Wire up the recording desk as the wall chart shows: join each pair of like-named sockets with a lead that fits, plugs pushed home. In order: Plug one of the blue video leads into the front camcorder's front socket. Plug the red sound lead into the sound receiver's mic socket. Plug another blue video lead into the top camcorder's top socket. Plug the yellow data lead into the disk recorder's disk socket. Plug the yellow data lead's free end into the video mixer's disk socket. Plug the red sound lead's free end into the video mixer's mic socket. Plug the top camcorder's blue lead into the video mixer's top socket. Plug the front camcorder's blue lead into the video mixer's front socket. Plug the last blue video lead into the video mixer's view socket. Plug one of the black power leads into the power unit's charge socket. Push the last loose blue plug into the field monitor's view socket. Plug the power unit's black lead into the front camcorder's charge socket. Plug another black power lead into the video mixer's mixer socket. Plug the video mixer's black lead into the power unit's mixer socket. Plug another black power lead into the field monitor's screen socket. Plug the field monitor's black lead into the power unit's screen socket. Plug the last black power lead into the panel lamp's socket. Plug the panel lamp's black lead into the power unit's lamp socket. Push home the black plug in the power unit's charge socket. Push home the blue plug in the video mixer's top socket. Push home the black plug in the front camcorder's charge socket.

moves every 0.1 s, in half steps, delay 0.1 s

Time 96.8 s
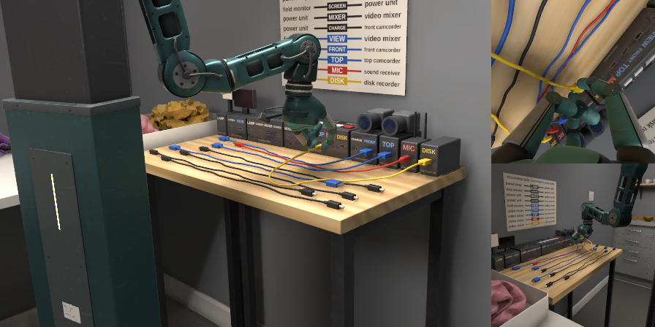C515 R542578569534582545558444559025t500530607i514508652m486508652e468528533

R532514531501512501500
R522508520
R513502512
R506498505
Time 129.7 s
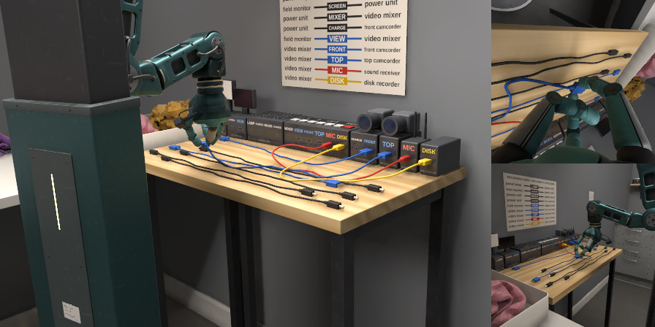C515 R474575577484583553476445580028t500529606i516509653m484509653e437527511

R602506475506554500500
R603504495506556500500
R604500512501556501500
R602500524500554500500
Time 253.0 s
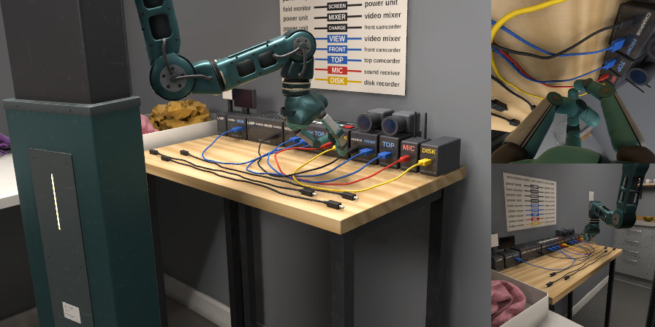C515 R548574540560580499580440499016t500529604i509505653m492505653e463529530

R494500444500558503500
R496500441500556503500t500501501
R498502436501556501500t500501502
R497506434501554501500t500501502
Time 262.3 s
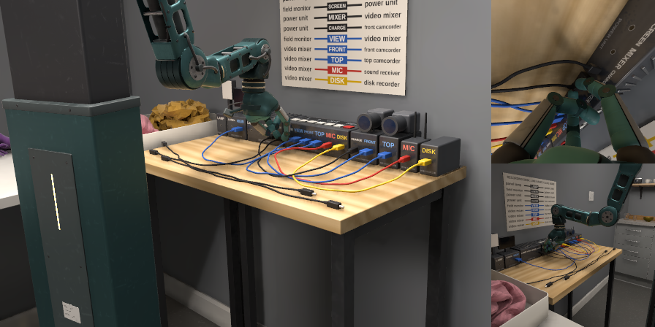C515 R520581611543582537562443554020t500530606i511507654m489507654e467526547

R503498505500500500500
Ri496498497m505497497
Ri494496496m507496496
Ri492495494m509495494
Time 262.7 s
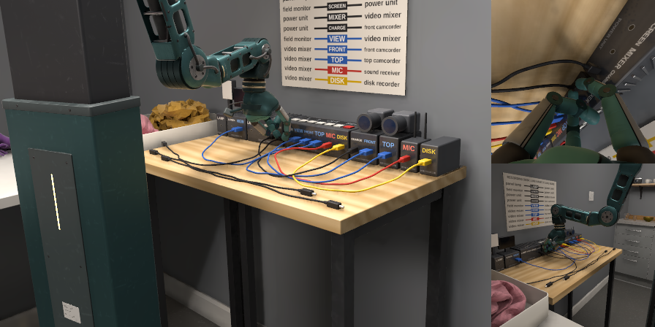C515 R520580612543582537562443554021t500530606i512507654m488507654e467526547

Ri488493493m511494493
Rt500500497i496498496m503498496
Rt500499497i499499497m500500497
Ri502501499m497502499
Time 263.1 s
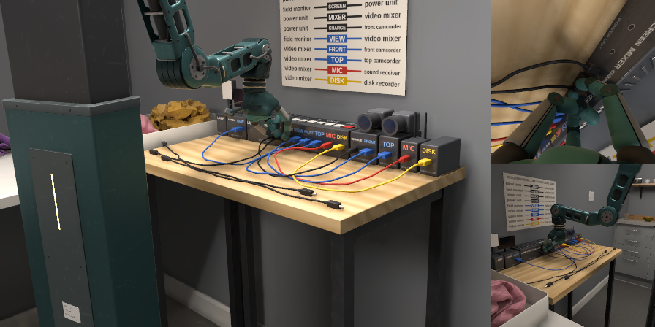C515 R520580612543582537562443554021t500529606i512507653m488507652e467526547

Ri505503501m496503501
Ri507504502m494503503
Rt500501501i506503503m496502503
Rt500501502i501501501m500500501
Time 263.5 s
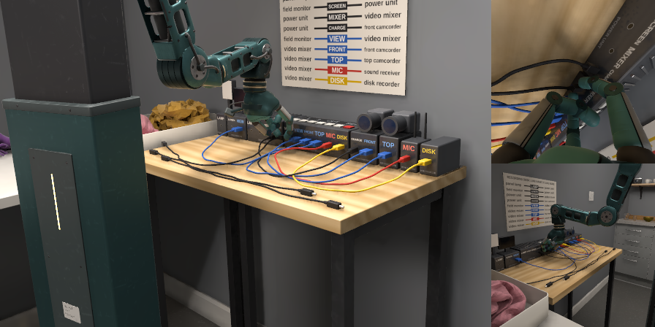C515 R521580612543582537562443554029t500528604i518510653m483510653e467526547

hold
Rt500500502i498499499m502499499
hold
Rt500500501
hold
Ri500500499
R499500499m500500499
R491502492
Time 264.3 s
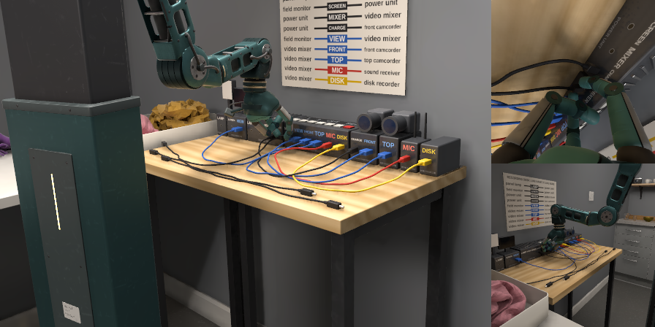C515 R521580612543582537562443554028t500530607i517510653m484509653e467526547

R484502485500498500500
R481502486
R485504490501498499500
hold
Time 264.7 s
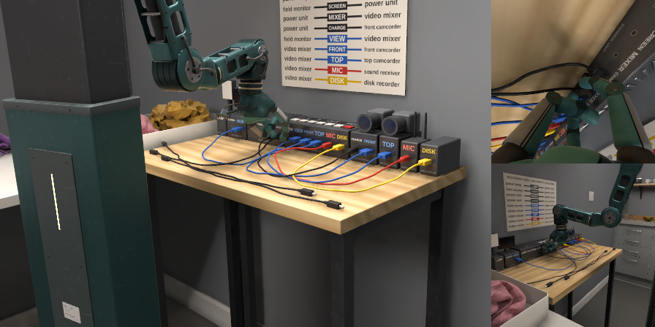C515 R517581609543582538561443555028t500530607i517510652m484509652e465527545

R499502499
hold
hold
Ri493496501m507496501
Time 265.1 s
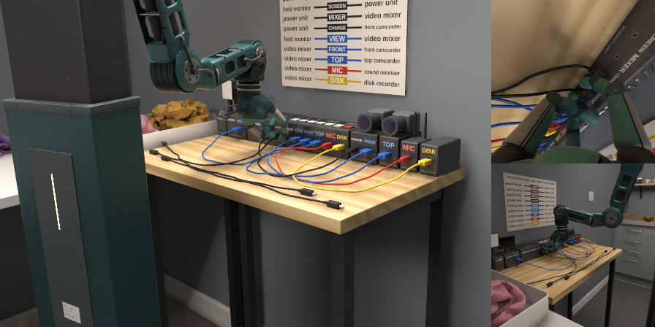C515 R517581609543582538561443555028t500529607i517510652m484509652e464527544

hold
Ri492496500m506496500
hold
hold
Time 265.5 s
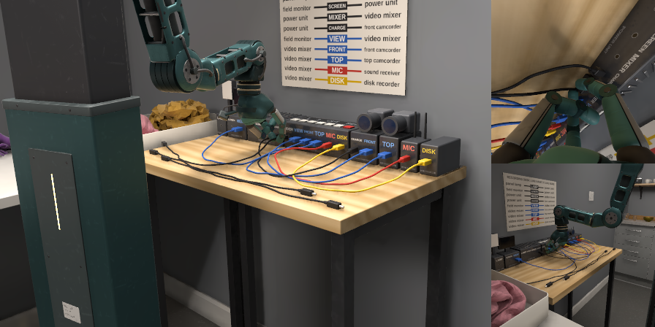C515 R517581609543582538561443555019t500530607i511507653m490506653e464527544

Ri497498499m502499499
Ri496498498m503498498
Rt500500499i495497497
Ri494497497m504498497
Rm505497497
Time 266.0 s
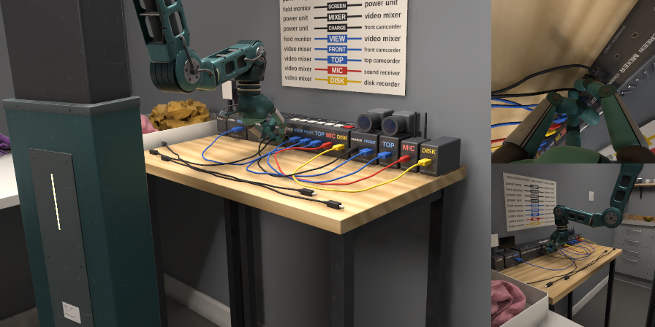C515 R517581609543582538561443555017t500530606i509505653m491505653e464527544

Rt500500501i494496497
hold
hold
R501500499
R506500500
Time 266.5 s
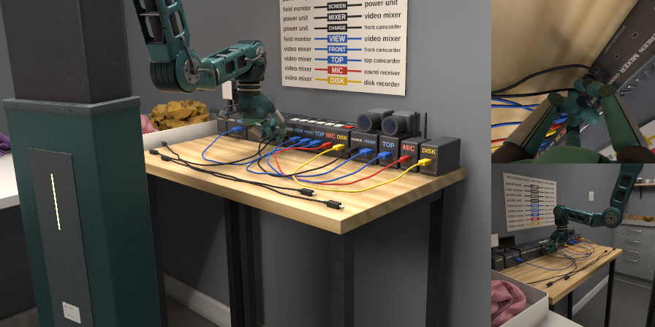C515 R517581609543582538561443555017t500530607i509505653m491505652e464527544

R507500501
R509500505
R512500508
R515498513t500500499i501500500m501500500
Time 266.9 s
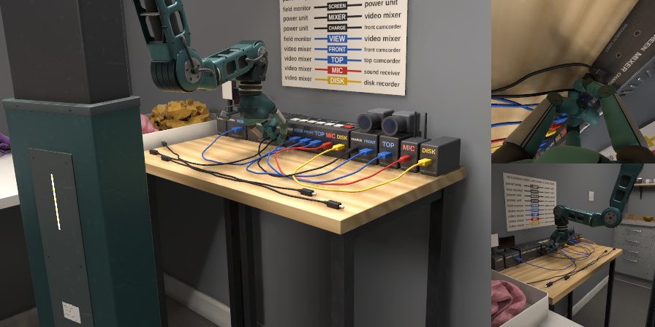C515 R518582609543582538561443555016t500530607i508505652m491505652e465527544

R516496515m501500501
R518496516i502501501
R518496516
R519496517t500499498i502501502
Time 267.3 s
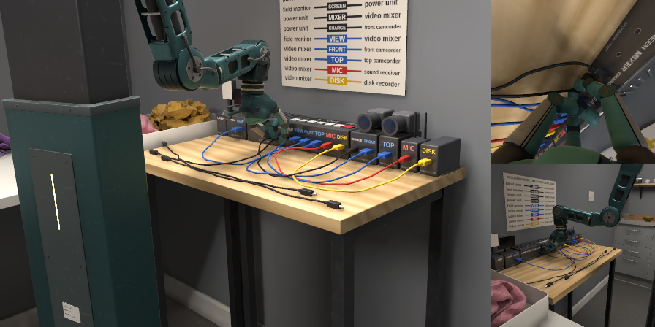C515 R519582609542583537561444555016t500530606i509505652m491505652e466527546

hold
hold
R515496513
hold
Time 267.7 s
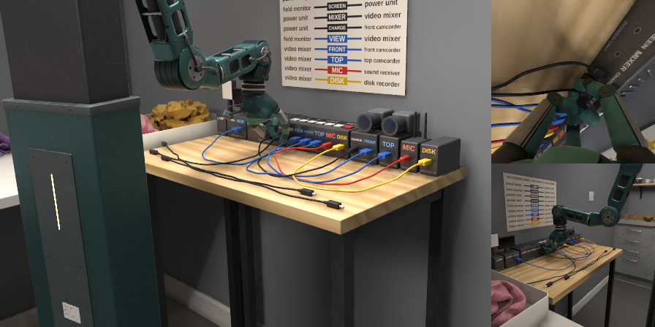C515 R519582610542583537561444556016t500529604i509505653m491505653e466527546

R513496512
R507498507
R500500500
R487486488503496500500t500501502i499500499m500500499
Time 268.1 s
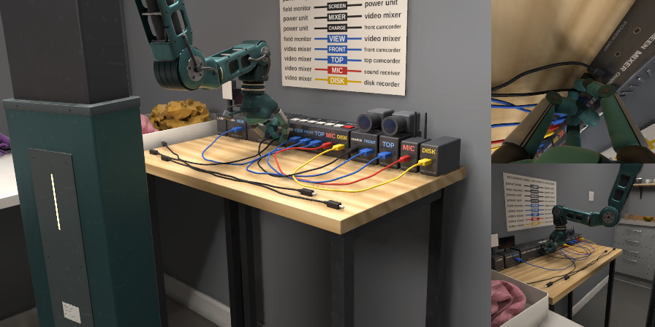C515 R519582610542582538561443555017t500529604i510506653m491505653e466527546

R469472475501490499500i498499498
R444468467501474499500t500500499i496498497m501499497
R427474465503460497500i499499499m500500499
R422482468504450498500
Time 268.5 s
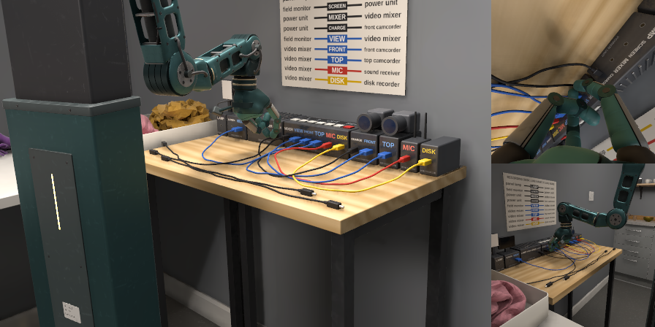C515 R511577605538581544553442562015t500529604i508505651m492505651e461528539

R422488474504444498500i501501501m500500501
R426494478501442499500m500500501
R429500480500442500500t500500501
R431502482499442501500
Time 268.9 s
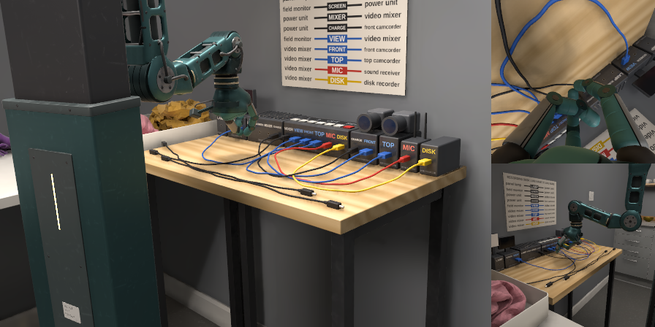C515 R494574600518580557523440576016t500529603i509505652m491505652e452530528

R431500482497444500500t500501502
R429500480497444500500t500501502
R428502482499442501500
R428504482497444500500t500499498
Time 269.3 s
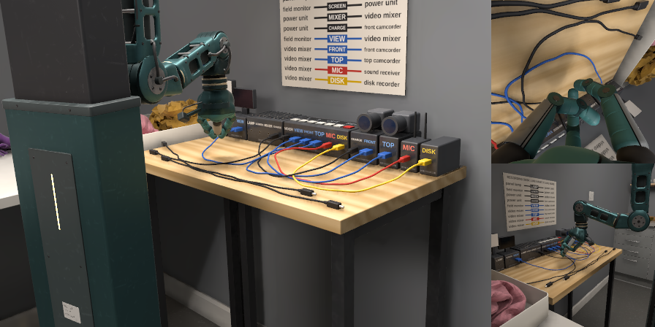C515 R478574596493581558490441580016t500530606i509505652m491505652e448529521

R430508483497450500500
R435516486499458499500
R444522488500466500500
R467528492500478500500
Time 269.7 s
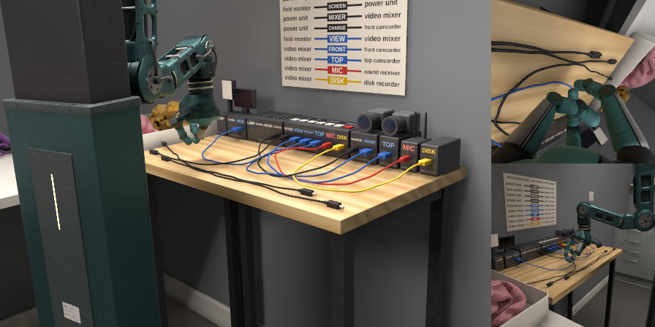C515 R465576593476582552465443574016t500529604i509505652m491505652e447529516

R489528498500490500500t500500501
R499520499
Rt500501502
Rt500501502
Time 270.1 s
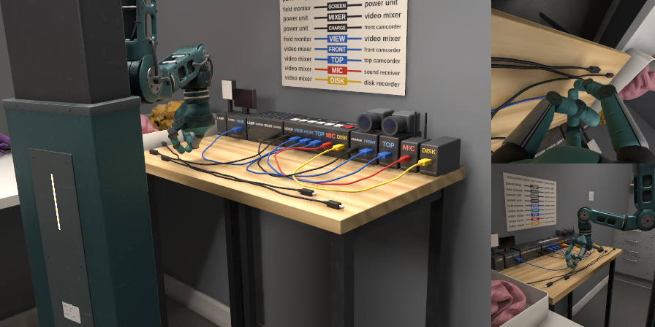C515 R460582591471582549458443570016t500529604i509505652m491505652e447528514

hold
R500496500t500500498
R499480507t500499497
R495464517t500499498
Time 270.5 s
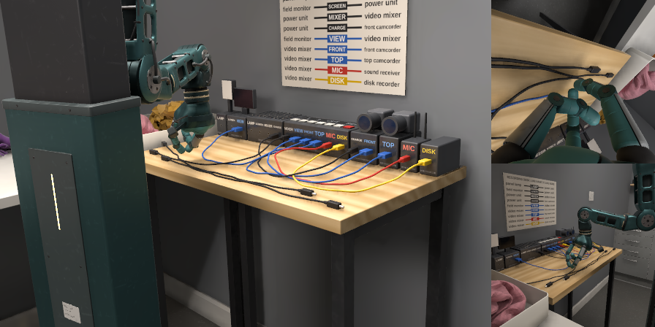C515 R460581591471582549458443570016t500530606i509505652m491505652e447528514

R484468545501502501500
R472480577503504503500
R461490599504506504500t500500501
R453492611504508504500
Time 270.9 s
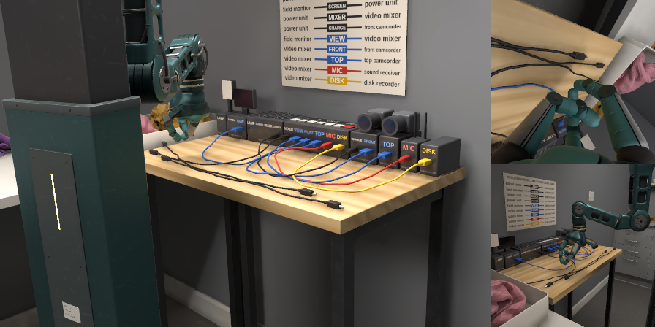C515 R457576600471581551459442570016t500529604i509505652m491505652e451529521

R450498614501508501500t500501502
R452502612499508499500t500501502
R457504606496508499500
R462508597496508499500t500499498
